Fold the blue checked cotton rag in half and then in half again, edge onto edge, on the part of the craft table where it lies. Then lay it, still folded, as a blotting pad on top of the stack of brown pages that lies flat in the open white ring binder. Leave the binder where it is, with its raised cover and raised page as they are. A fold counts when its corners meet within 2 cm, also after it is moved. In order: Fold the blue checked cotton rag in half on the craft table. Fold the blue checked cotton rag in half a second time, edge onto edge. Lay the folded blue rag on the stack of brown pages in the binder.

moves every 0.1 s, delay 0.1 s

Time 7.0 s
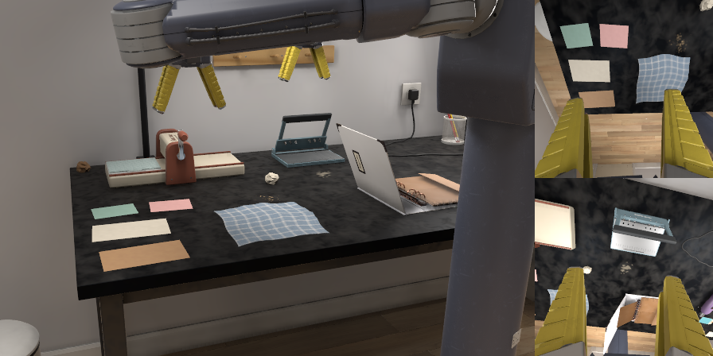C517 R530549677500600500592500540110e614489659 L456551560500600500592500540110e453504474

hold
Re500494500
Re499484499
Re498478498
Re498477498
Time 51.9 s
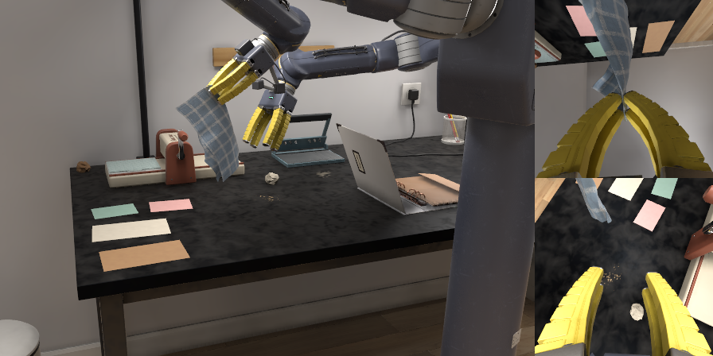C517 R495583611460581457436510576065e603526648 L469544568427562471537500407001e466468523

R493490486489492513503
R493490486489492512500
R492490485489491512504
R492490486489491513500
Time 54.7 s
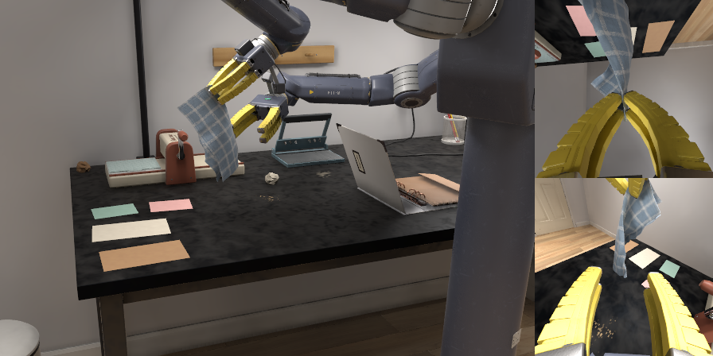C517 R487572597453536419413500550070e600548635 L469544568427562471537500407001e466468523

hold
hold
hold
hold
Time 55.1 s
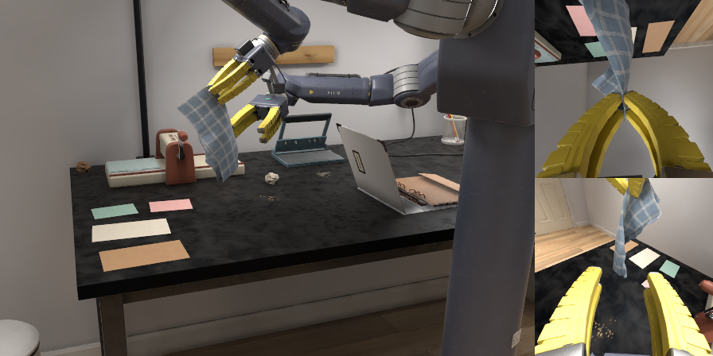C517 R487572597453536419413500550070e600548635 L469544568427562471537500407001e466468523

R498508490493501504500e501513491
R496515480486502507500e501529478
R495518475484502509500e500539466
R495515477485502509500e498538461
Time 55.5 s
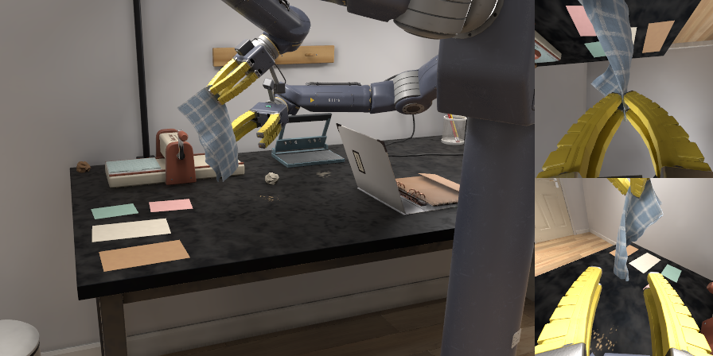C517 R487575594452529417414500551070e601553630 L469544568427562471537500407001e466468523

R497510486491502506500e498525472
R499504496497501502500
hold
hold
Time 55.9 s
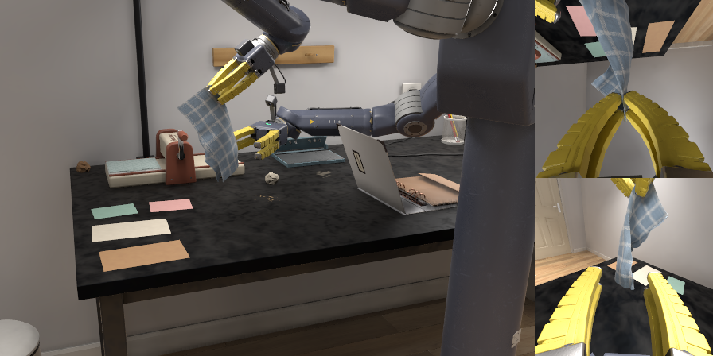C517 R485580587448509415415500553070e600564619 L469544568427562471537500407001e466468524

hold
hold
R498499498505499497497
R496499496511499494500
R495498496513499492500
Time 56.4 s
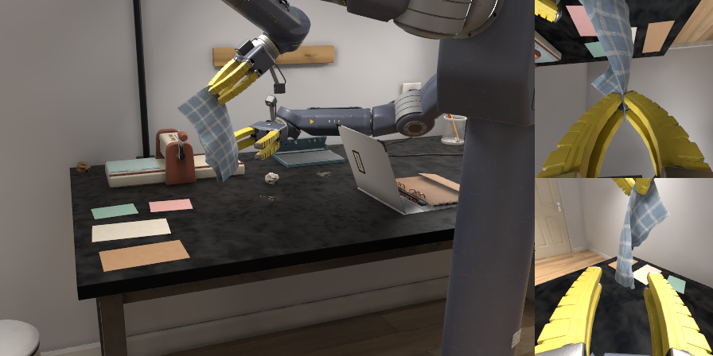C517 R485580586448512415415500552070e599563620 L469544568427562471537500407001e466468523

R495499495512498492492
R494501492510498494500
R493503489508499496500
R493504488
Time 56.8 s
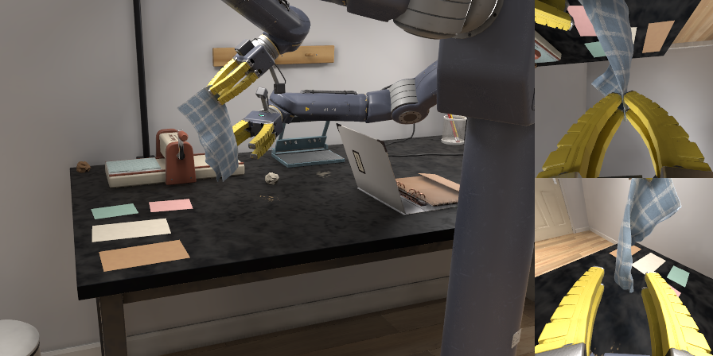C517 R482580584452533418414500550063e596556625 L469544568427562471537500407001e466468523

R493504489501500499460
R496504493500500500460
R498501497500500500460
R500500500500500500460
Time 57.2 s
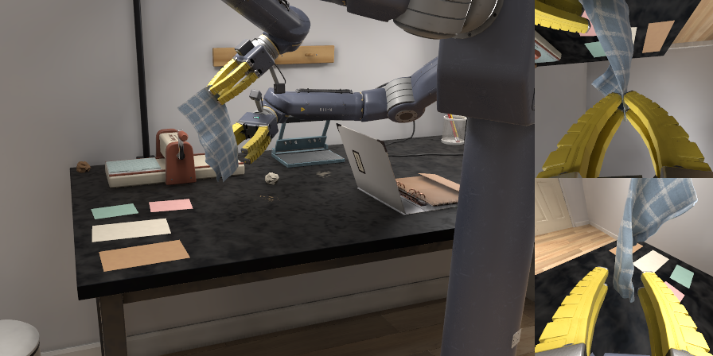C517 R480581580454536419413500550051e593555623 L469544568427562471537500407001e466468523

R500500500500500500469
R500500500
hold
hold
